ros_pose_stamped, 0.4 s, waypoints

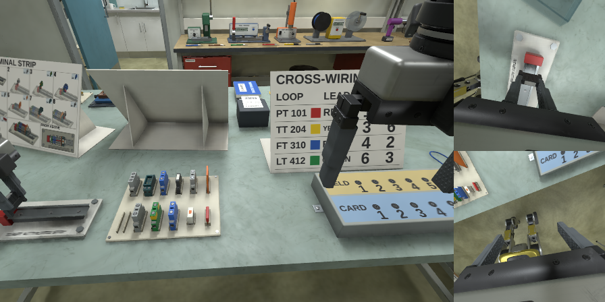R 305 -153 307, 0 0 -100, 0 -100 0, 110. L 432 502 86, 0 0 -100, 99 11 0, 31. Base. Camera 127 5 468, 80 5 -60, 6 -100 0
right_pose: {position: {x: 0.3055, y: -0.1529, z: 0.3072}, orientation: {x: -1.000, y: 0.000, z: 0.000, w: 0.001}}
right_gripper: {position: 0.1100}
left_pose: {position: {x: 0.4319, y: 0.5024, z: 0.0856}, orientation: {x: 0.666, y: 0.746, z: -0.001, w: 0.000}}
left_gripper: {position: 0.0307}
base: {forward: 0.0000, left: 0.0000, turn_left: 0.000}

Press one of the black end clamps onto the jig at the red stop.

left_pose: {position: {x: 0.4312, y: 0.5152, z: 0.0765}, orientation: {x: 0.666, y: 0.746, z: -0.001, w: 0.000}}
left_gripper: {position: 0.0000}
base: {forward: -0.0002, left: 0.0000, turn_left: 0.000}
